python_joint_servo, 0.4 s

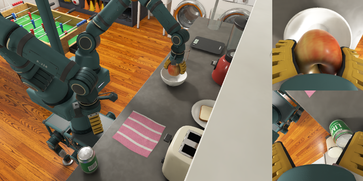R joints -3 6 -2 118 -23 58 -41, 434 -242 196, 0 0 -100, 82 -58 0, 87. L joints 22 28 17 98 -33 57 -78, 549 302 108, 0 -1 -100, -100 0 0, 66. Torso joints 105. Camera 794 -549 800, -35 61 -71, 87 50 0
right.servo_j([-0.048, 0.101, -0.033, 2.065, -0.409, 1.019, -0.719])
right.gripper.move(0.087)
left.servo_j([0.383, 0.496, 0.292, 1.716, -0.581, 0.986, -1.362])
left.gripper.move(0.066)
torso.move(0.105)

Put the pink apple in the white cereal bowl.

left.servo_j([0.395, 0.493, 0.287, 1.716, -0.582, 0.981, -1.373])
left.gripper.move(0.055)
